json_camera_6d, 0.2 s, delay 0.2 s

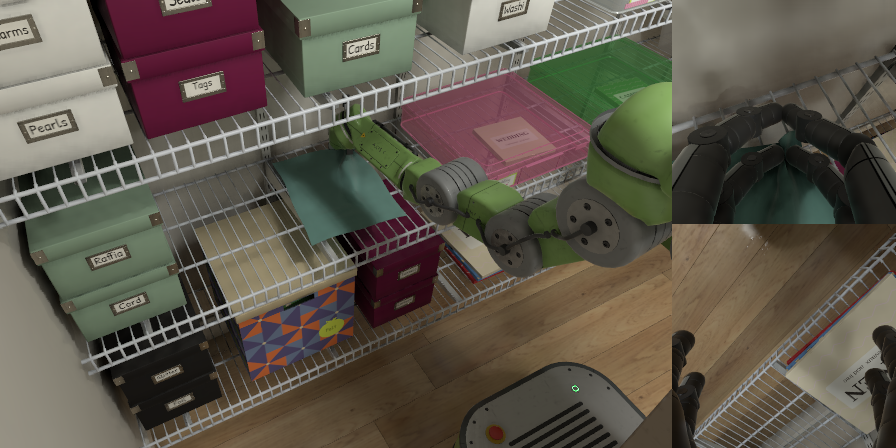R 628 3 1389, 0 70 71, -95 -23 23, 126, tips 18 -74 147, 18 74 147, -18 74 147, -18 -74 147. L 23 -216 1399, -6 -4 100, 100 -5 5, 0, tips 18 5 148, 18 -8 149, -18 -7 148, -18 9 148. Camera 1532, 0 -70 -71
{"right": {"position": [0.628, 0.003, 1.389], "rotation": [-0.321, 0.675, -0.665, -0.947, -0.227, 0.227], "gripper": 0.126, "thumb": [0.018, -0.074, 0.147], "index": [0.018, 0.074, 0.147], "middle": [-0.018, 0.074, 0.147], "ring": [-0.018, -0.074, 0.147]}, "left": {"position": [0.023, -0.216, 1.399], "rotation": [-0.051, -0.998, -0.047, 0.997, -0.054, 0.054], "gripper": 0.000, "thumb": [0.018, 0.005, 0.148], "index": [0.018, -0.008, 0.149], "middle": [-0.018, -0.007, 0.148], "ring": [-0.018, 0.009, 0.148]}}

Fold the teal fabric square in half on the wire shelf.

{"right": {"position": [0.628, 0.003, 1.389], "rotation": [-0.321, 0.674, -0.665, -0.947, -0.226, 0.227], "gripper": 0.126, "thumb": [0.018, -0.074, 0.147], "index": [0.018, 0.074, 0.147], "middle": [-0.018, 0.074, 0.147], "ring": [-0.018, -0.074, 0.147]}, "left": {"position": [0.024, -0.216, 1.395], "rotation": [-0.054, -0.997, -0.051, 0.997, -0.057, 0.057], "gripper": 0.000, "thumb": [0.018, -0.004, 0.144], "index": [0.018, 0.006, 0.143], "middle": [-0.018, 0.003, 0.143], "ring": [-0.018, -0.001, 0.143]}}
